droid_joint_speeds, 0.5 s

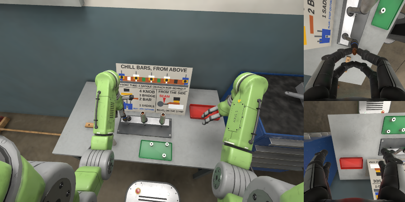R joints 15 -31 90 56 115 154 10, 439 -291 1042, 0 0 -100, 0 100 0, 126, tips 18 -74 147, 18 74 147, -18 74 147, -18 -74 147. L joints 2 -10 49 80 105 165 117, 472 216 982, 0 0 -100, -97 -25 0, 7, tips 18 11 145, 18 -11 145, -18 -5 142, -18 4 142. Torso joints 810. Base. Head 5 55. Camera 105 7 1646, 57 5 -82, 9 -100 0

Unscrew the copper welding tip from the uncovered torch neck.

[0.00, 0.00, 0.00, 0.00, 0.00, 0.00, 0.00, 0.00, 0.000, 0.000, 0.000, 0.000, 0.000, 0.000, 0.000, 0.000, 0.000, 0.000, 0.000, 0.000, -0.02, -0.08, 0.08, -0.01, 0.00, -0.01, 0.64, 1.00, 0.000, 0.000, 0.000, 0.000, 0.000, -0.002, 0.000, 0.000, 0.000, 0.000, 0.000, 0.000, 0.000, 0.000, 0.000, 0.000, 0.00, 0.00]
